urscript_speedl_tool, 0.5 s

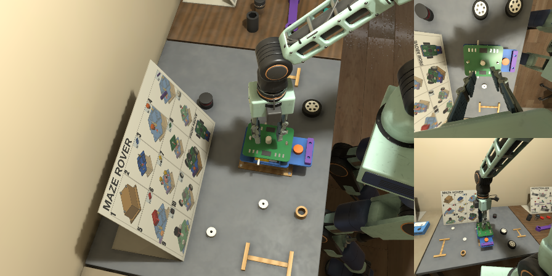R 74 983 606, 0 100 0, 100 0 7, 42. Base. Camera 1140, -7 85 52, 100 8 0

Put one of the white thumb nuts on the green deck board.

speedl(in_tool([-0.042, -0.010, -0.008, 0.00, 0.00, -0.69]), a=5)
rq_move(178)
set_base([0.000, 0.000, 0.000])
